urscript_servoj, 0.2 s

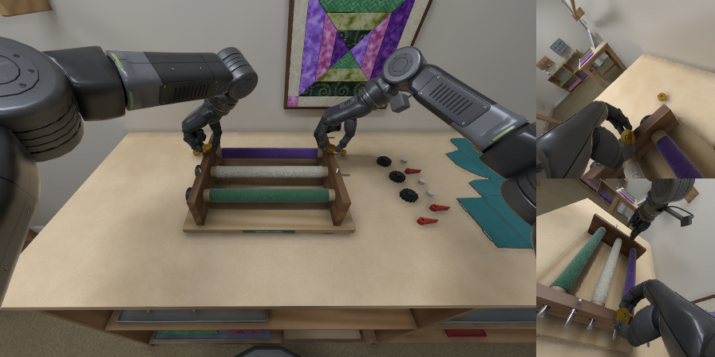R joints 100 36 -77 64 113 -78 -48, 610 -176 130, 0 0 -100, 24 97 0, 20, tips 17 30 124, 23 66 125, 7 65 125, -10 43 56, -22 42 51. L joints 122 10 -120 63 93 -102 126, 612 165 130, 0 0 -100, -13 -99 0, 20, tips 13 -30 123, 23 -65 125, 6 -65 124, -10 -43 56, -22 -41 51. Torso joints 194. Base. Head 0 36. Camera 154 -1 460, 71 0 -71, 0 -100 0
servoj([1.7519, 0.6277, -1.3523, 1.1211, 1.9657, -1.3632, -0.8389]) # right
rq_move(201) # right
set_thumb([0.017, 0.030, 0.124]) # right
set_index([0.023, 0.066, 0.125]) # right
set_middle([0.007, 0.065, 0.125]) # right
set_ring([-0.010, 0.043, 0.056]) # right
set_little([-0.022, 0.042, 0.051]) # right
servoj([2.1271, 0.1709, -2.0860, 1.1028, 1.6175, -1.7853, 2.2001]) # left
rq_move(201) # left
set_thumb([0.013, -0.030, 0.123]) # left
set_index([0.023, -0.065, 0.125]) # left
set_middle([0.006, -0.065, 0.124]) # left
set_ring([-0.010, -0.043, 0.056]) # left
set_little([-0.022, -0.041, 0.051]) # left
set_torso([0.194])
set_base([0.000, 0.000, 0.0000])
set_head([-0.0013, 0.6343])

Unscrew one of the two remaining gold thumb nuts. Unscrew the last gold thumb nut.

servoj([1.7456, 0.4985, -1.3106, 0.8719, 2.0271, -1.5887, -1.2109]) # right
rq_move(240) # right
set_thumb([0.016, 0.036, 0.122]) # right
set_index([0.023, 0.062, 0.124]) # right
set_middle([0.006, 0.062, 0.124]) # right
set_ring([-0.010, 0.042, 0.056]) # right
set_little([-0.021, 0.041, 0.051]) # right
servoj([2.0586, 0.0775, -2.0786, 0.8569, 1.6936, -1.9333, 2.3477]) # left
rq_move(240) # left
set_thumb([0.015, -0.036, 0.121]) # left
set_index([0.023, -0.062, 0.124]) # left
set_middle([0.006, -0.062, 0.123]) # left
set_ring([-0.010, -0.044, 0.055]) # left
set_little([-0.021, -0.041, 0.052]) # left
set_torso([0.196])
set_base([0.000, 0.000, 0.0001])
